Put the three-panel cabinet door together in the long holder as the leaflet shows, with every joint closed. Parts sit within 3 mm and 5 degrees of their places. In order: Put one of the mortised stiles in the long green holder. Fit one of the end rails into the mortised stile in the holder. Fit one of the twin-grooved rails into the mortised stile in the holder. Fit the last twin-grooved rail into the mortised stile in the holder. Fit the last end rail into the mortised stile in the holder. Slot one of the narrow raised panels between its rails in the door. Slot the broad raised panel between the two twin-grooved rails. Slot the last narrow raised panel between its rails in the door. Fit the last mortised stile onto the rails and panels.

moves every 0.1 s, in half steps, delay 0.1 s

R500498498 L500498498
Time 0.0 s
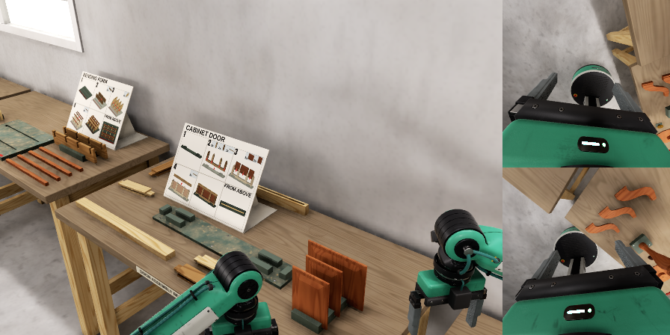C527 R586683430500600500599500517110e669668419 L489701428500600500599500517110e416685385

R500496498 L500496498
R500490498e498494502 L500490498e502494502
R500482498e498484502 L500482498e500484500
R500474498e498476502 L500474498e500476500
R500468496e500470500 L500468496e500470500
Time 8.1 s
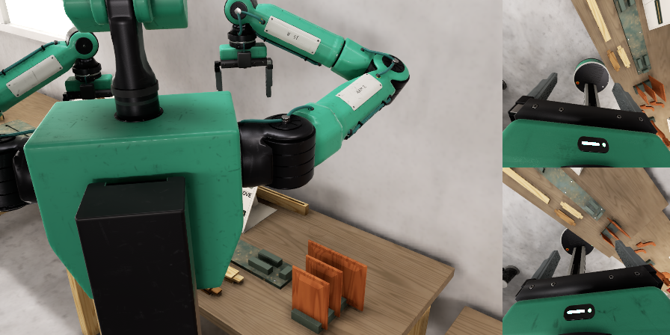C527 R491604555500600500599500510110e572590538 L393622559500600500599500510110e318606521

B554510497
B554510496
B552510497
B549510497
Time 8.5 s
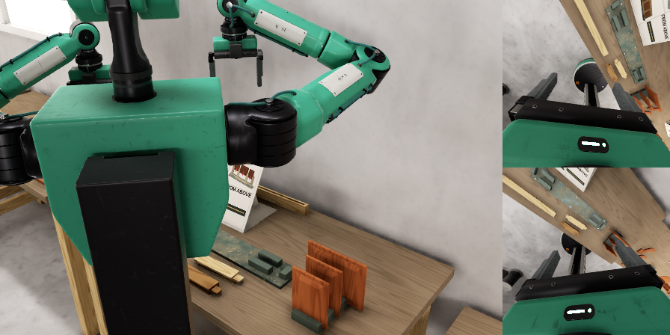C527 R485604578500600499600500509110e567590560 L387622583500600500600500509110e312606545

B545509497
B540507498
B534506498
B527505498
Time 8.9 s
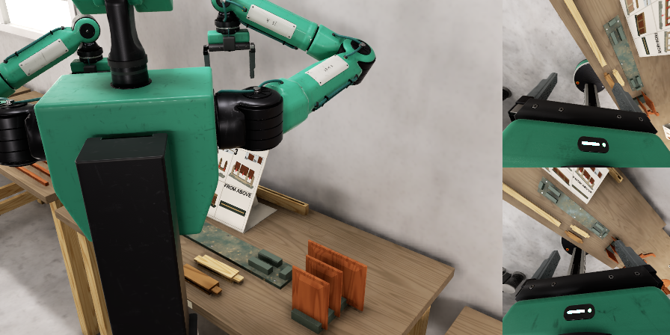C527 R481604594500600499600500509110e563590576 L383622600500600500600500508110e308606563

B519504499
B511502500
hold
hold
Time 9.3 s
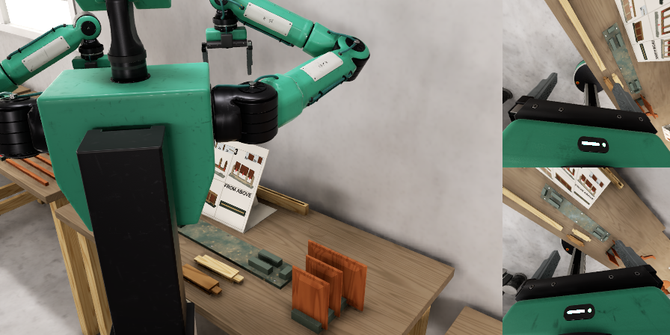C527 R480604600500600499600500508110e561590581 L382622606500600499600500508110e307606568

hold
hold
hold
hold
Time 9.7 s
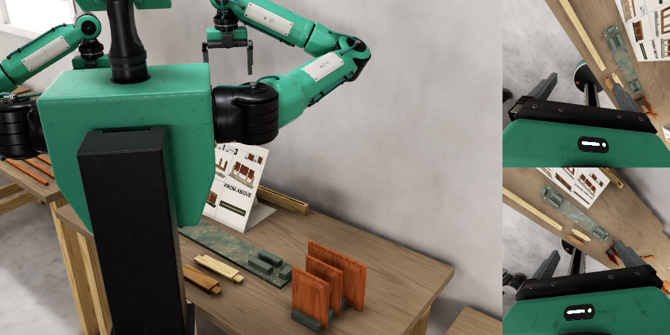C527 R480604599500600500600500508110e561590581 L382622605500600500600500508110e307606568

hold
hold
hold
hold
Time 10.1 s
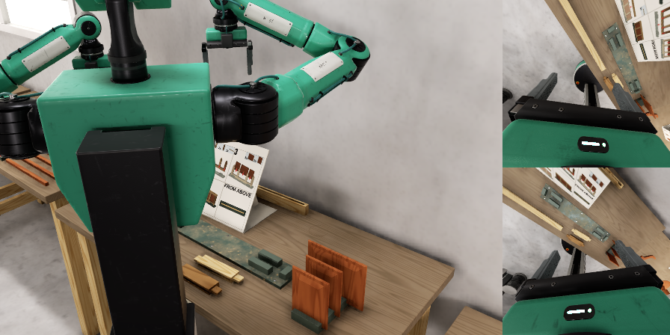C527 R480604599500600500600500508110e561590581 L382622605500600500600500508110e307606568

R508514503500508504460e516498486
R515530508497518508460e534496470
R525544509495528509460e547498457
R527552509495532511460e548508455
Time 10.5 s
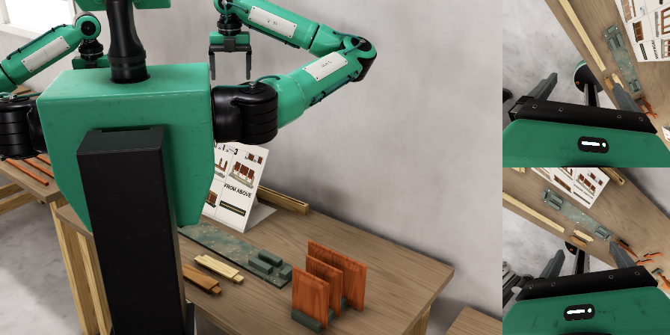C527 R482608601497600498600503499078e565589578 L382622605500600500600500508110e307606568

R527556513496534514472e543522457
R524556515496534514500
R526556517494534513500
R526556517494534513500
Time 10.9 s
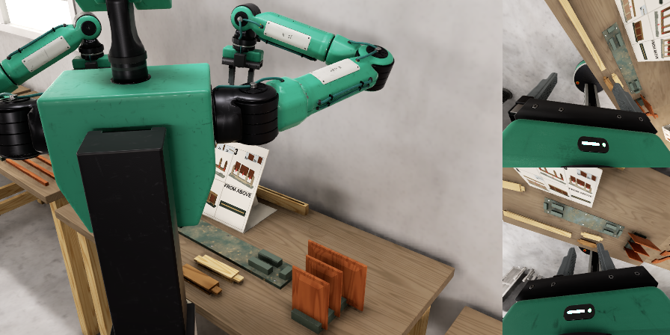C527 R488621604486599497596512474042e574593568 L382622605500600500600500508110e307607568

R527556513496534514500
R525554513497534512500
R525554513495534511500
R524556517494536513500
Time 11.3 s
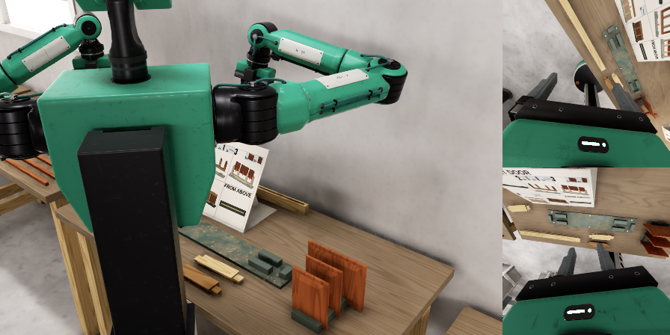C527 R494635608475597498583520447042e583600557 L382622605500600500600500508110e307607568

R526556517496536514500
R526554515496534514500
R528554515496534514500
R528556515495534511500
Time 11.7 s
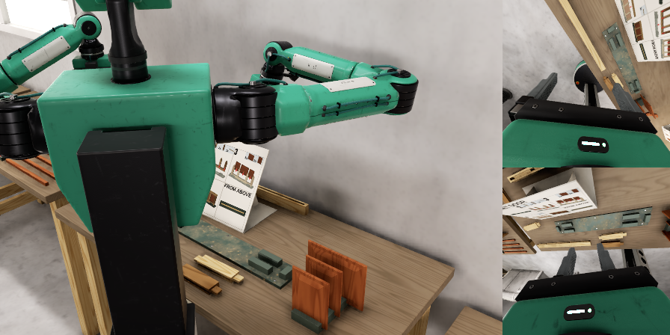C527 R499646612466594501566525429042e586603550 L382622605500600500600500508110e307607568

R528556515495534511500
R528554517496534514500
R528554517496534514500
R526554517497534512500
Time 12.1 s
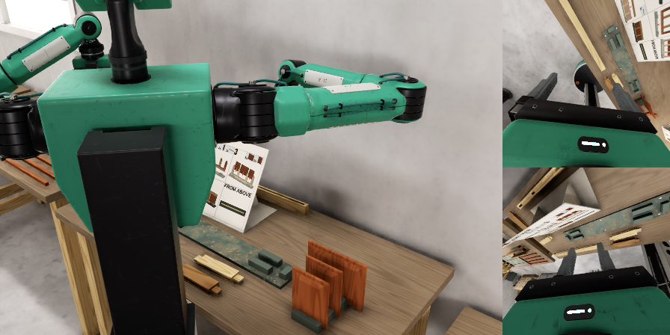C527 R506658616458591508543527414042e590606542 L382622605500600500600500508110e307607568

R526556517495534511500
R526556517494536513500
R526556517496536514500
R528554517497534512500
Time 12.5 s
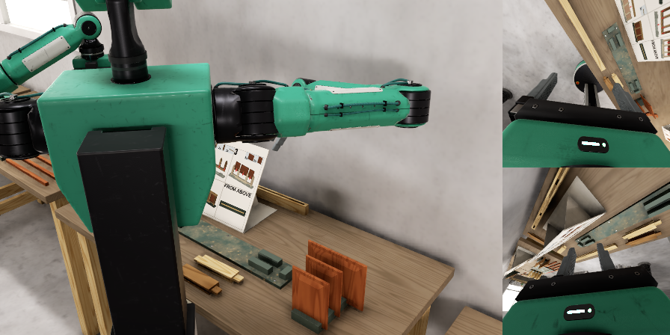C527 R512671620453587516516526405042e592608537 L382622605500600500600500508110e307607568

R528554517497534512500
R526554519494534513500
R523556523494534513500
R521558527497534512500
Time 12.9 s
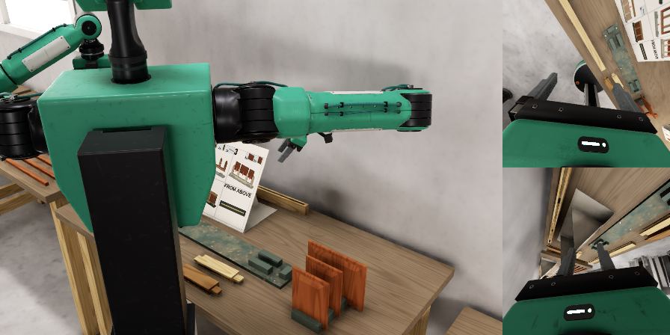C527 R519685626449582526486522403042e592611535 L382622605500600500600500508110e307607568

R517560528497534512500
R514562532497532512500
R507566539497532512500
R497568546495532511500e475538543
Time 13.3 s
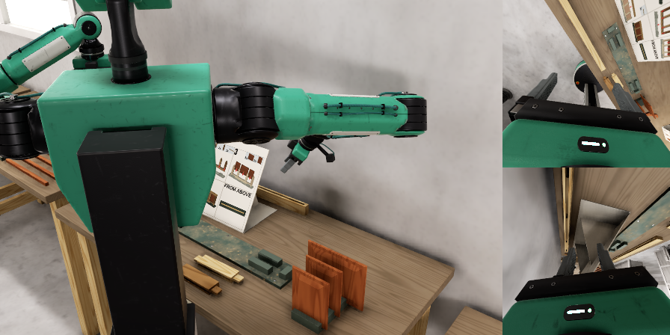C527 R522699633449578536461516409042e590617539 L382622605500600500600500508110e307607568

R484570552495530509500e468540553
R475568557497524508500
R469566561499522506500
R469562561499520506500
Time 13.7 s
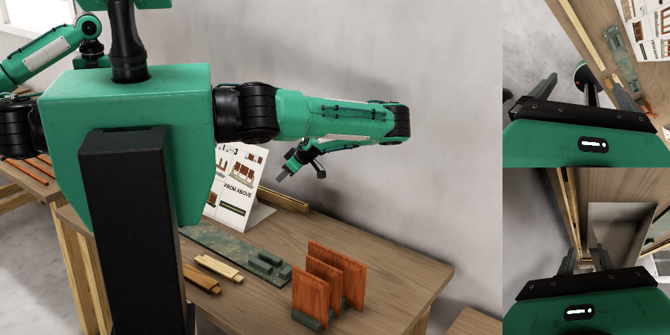C527 R518715646452576543443510418042e582627550 L382622606500600500600500508110e307606568

R467558557497516506500
R466552552500512504500
R464544548500508502500
R465540540500504500500
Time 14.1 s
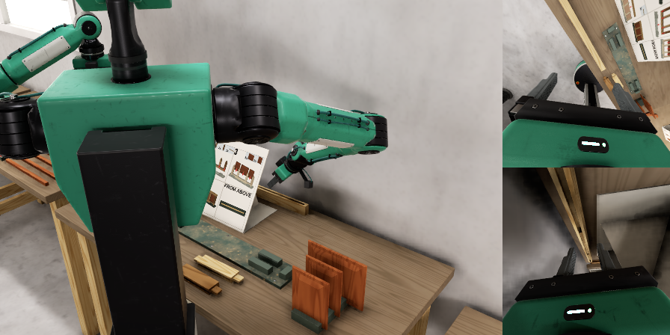C527 R512726656453575546436507423042e574635558 L382622605500600500600500508110e307606568

R470530531
R477520521
R486508512
hold
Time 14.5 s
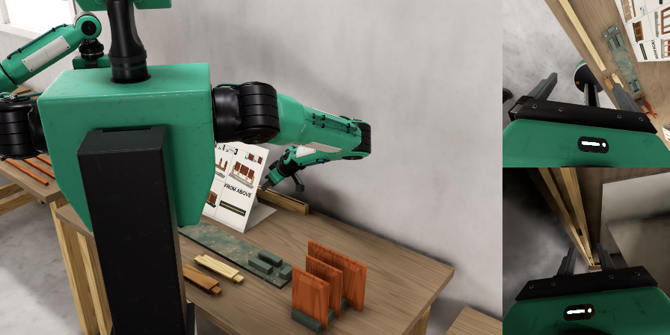C527 R506733663453575546435507424042e564643564 L382622605500600500600500508110e307606568

hold
hold
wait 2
R498494496
hold
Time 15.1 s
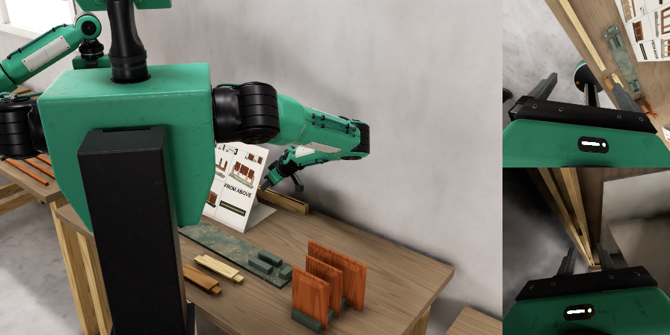C527 R506732663453575547435507424042e564642564 L382622605500600500600500508110e307606568

hold
hold
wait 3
R491512509
R483526520500502500500
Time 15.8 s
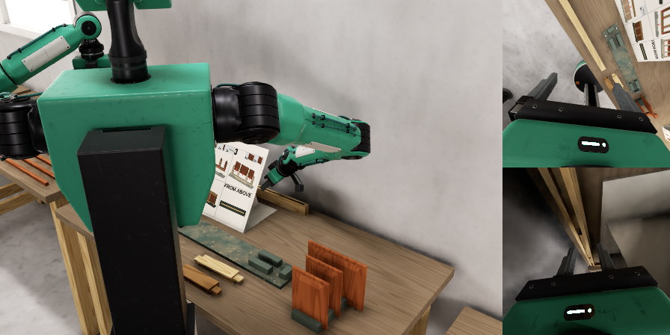C527 R506732663453575547435507424042e563643565 L382622605500600500600500508110e307606568

R479530522
R480526518
R482524514
R484522512
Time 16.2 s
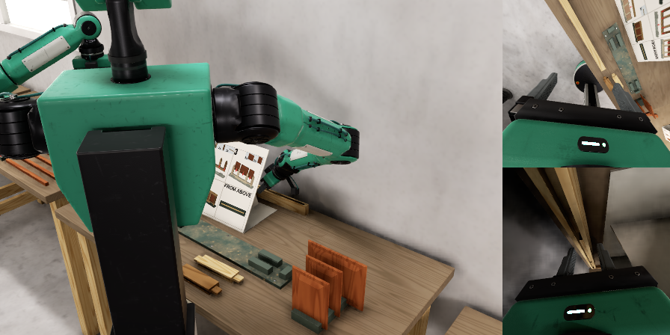C527 R502739668454575547435507425042e555649568 L382622606500600500600500508110e307606568

R487518510
R489512511
R493506505
hold
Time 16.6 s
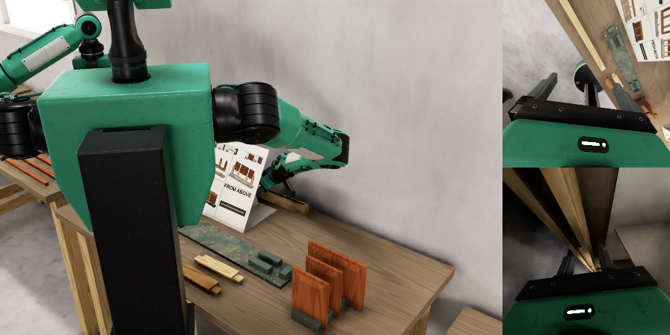C527 R500743671454575547435507425042e550652570 L382622605500600500600500508110e307606568

hold
hold
R498498498500500500460
R498498498500500500460
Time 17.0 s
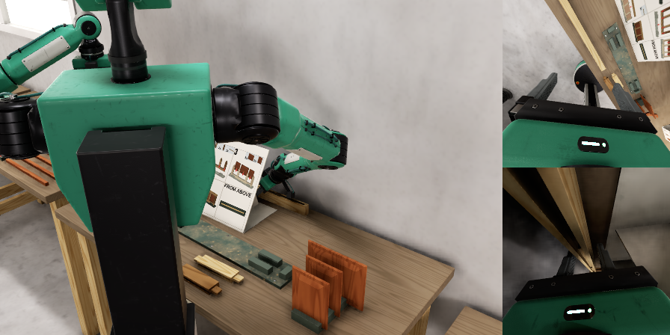C527 R500743671454575547435507425042e550652570 L382622605500600500600500508110e307606568

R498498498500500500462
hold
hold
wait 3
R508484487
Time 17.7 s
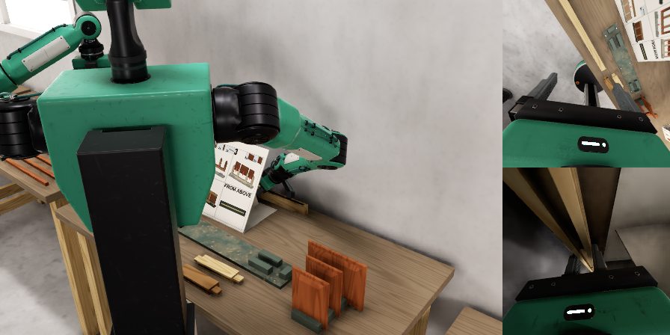C527 R499743671454575547435507425022e550652570 L382622605500600500600500508110e307606568

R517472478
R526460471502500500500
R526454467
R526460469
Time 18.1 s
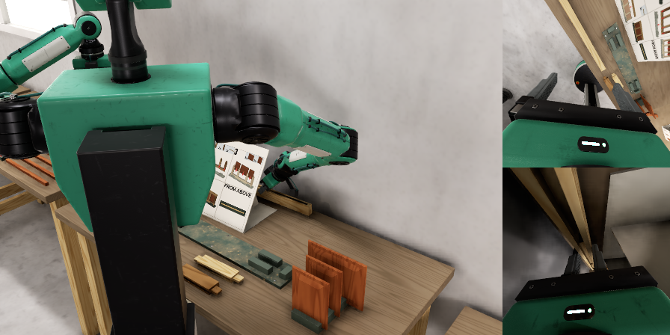C527 R504738666454575547434507425023e557648567 L382622605500600500600500508110e307606568

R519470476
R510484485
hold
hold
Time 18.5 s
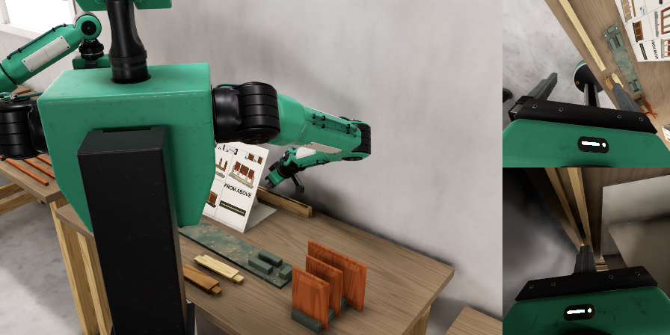C527 R507733662454575547434507425000e564643564 L382622605500600500600500508110e307606568

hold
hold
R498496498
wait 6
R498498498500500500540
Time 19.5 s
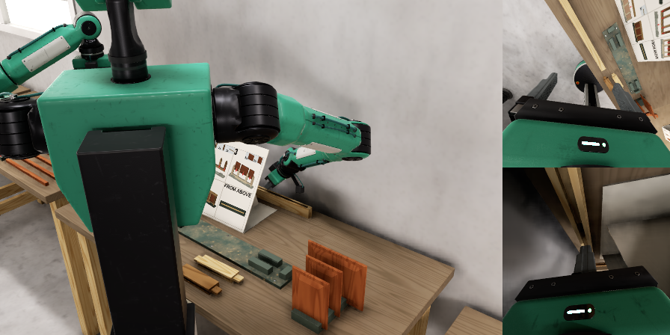C527 R507733663454575547435507425000e564643564 L382622605500600500600500508110e307606568

R498498498500500500540
R500498498500500500540
R500496496500500500521
R498498496
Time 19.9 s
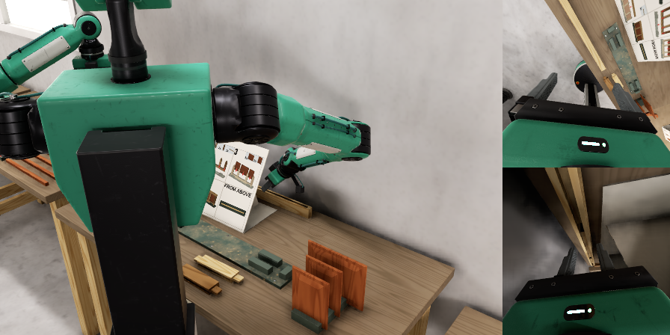C527 R507733662454575547435507425042e565643563 L382622605500600500600500508110e307606568

R492506503498500500500
R484516512494502501500
R480524518494502501500
R478528517494502499500
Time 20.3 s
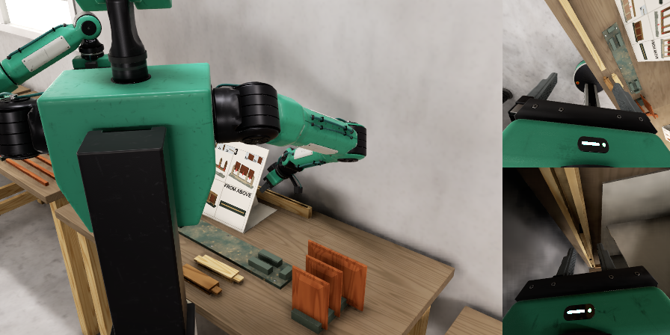C527 R505737665453576545434504425042e560646566 L382622605500600500600500508110e307606568

R478528516
R480526514
R485522510
R487516507
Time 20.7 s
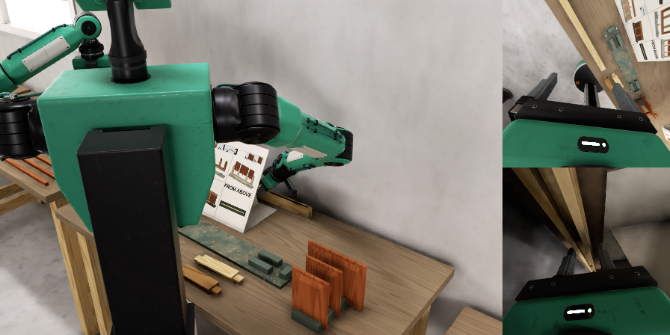C527 R501742668454577544434503425042e554649569 L382622605500600500600500508110e307606568

R491508505
R496502502
hold
hold
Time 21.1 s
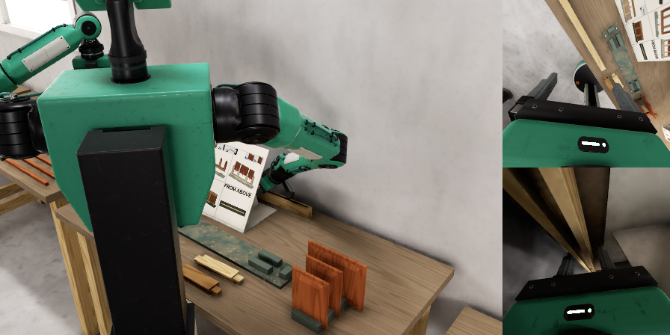C527 R499744669454577544433503425042e550652570 L382622605500600500600500508110e307606568

R500496498500500500460
R500496498500500500460
R500496498500500500461
hold
hold
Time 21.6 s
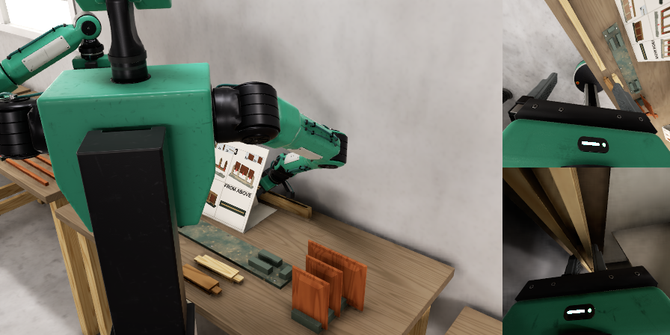C527 R500744669454577544433502425022e550652570 L382622605500600500600500508110e307606568

hold
R505490493
R510480487
R516470482
R519466478
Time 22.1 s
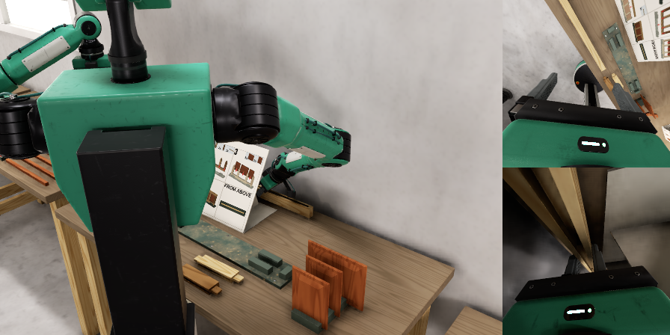C527 R501742668454577544433503425022e552650570 L382622606500600500600500508110e307606568

R521466476
R519466478
R516470482
R512476487
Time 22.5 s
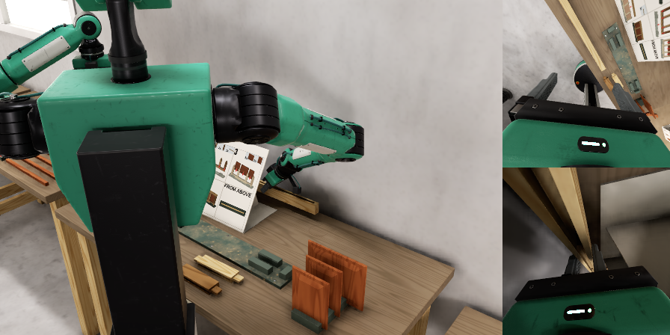C527 R506735663454577544433503425022e562644566 L382622605500600500600500508110e307606568

R507486493
R500492496
hold
hold
hold
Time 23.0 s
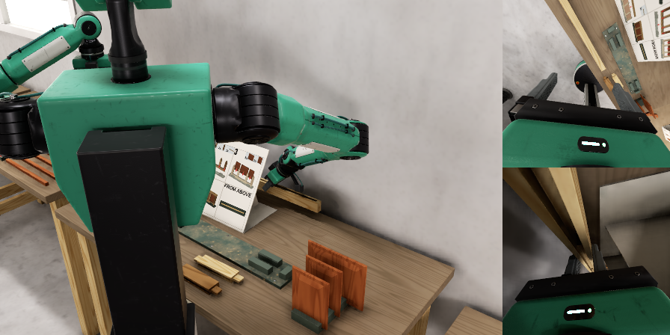C527 R507734663454577544434502425022e563643565 L382622605500600500600500508110e307606568

hold
R500496496502500502500
hold
R498496498
hold
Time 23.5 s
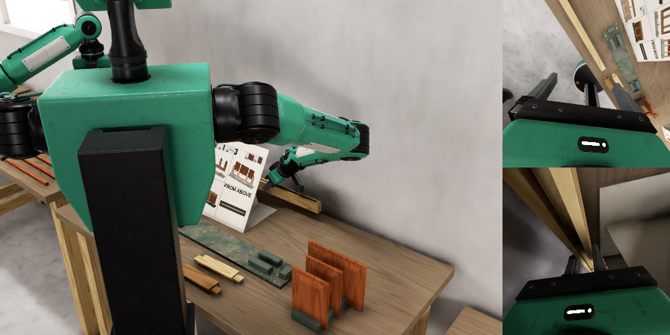C527 R507734662453577544433502425022e564643564 L382622605500600500600500508110e307606568

R498496498
hold
R505488491
R515476480
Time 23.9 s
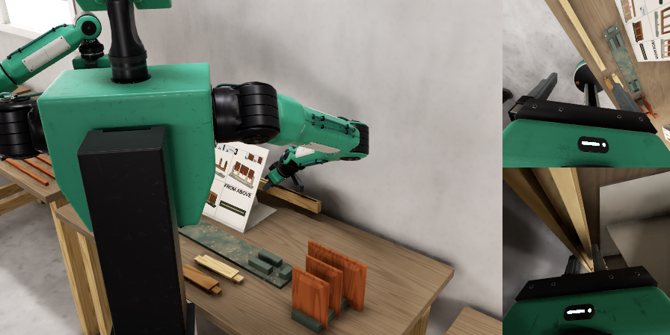C527 R507734662453577544434502425022e563643564 L382622605500600500600500508110e307606568

R528458467
R539438456
R546426451
R544420449
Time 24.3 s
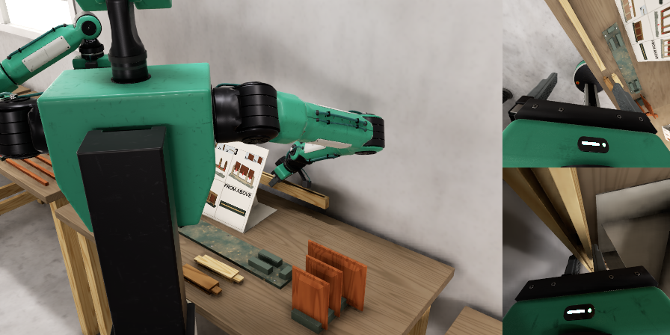C527 R514724655454577544433503426022e572636559 L382622605500600500600500508110e307606568

R538412452
R529404461
R515398472
R506392481
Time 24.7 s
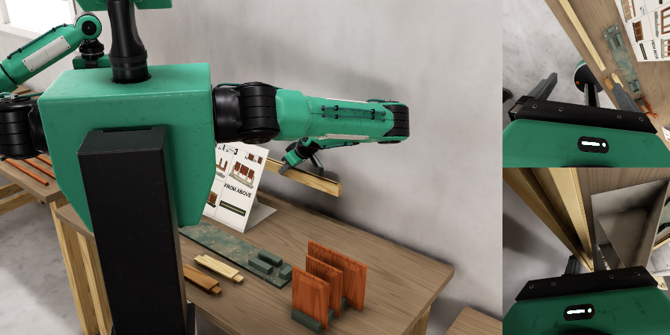C527 R522706646454577544433503425022e584624548 L382622605500600500600500508110e307606568

R499390488e521452478
R497388494
R489388491
R480394482
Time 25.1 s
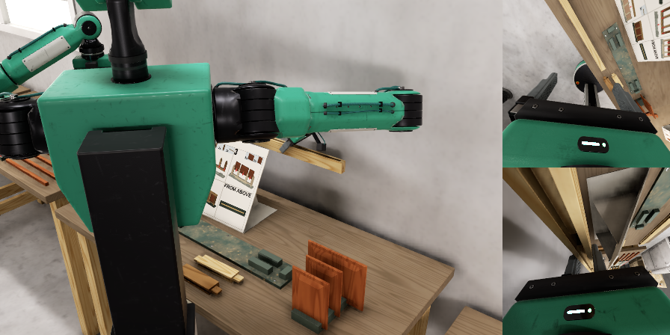C527 R522683644454577544433503425022e589613542 L382622605500600500600500508110e307606568

R464408463500500502500
R448430443
R436458428
R429482421
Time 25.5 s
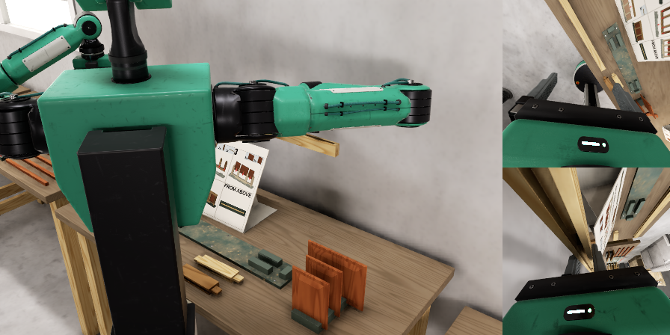C527 R512665633454577544433502426022e592607535 L382622605500600500600500508110e307606568

R429500419
R429510421498498502500
R431524423
R432540425
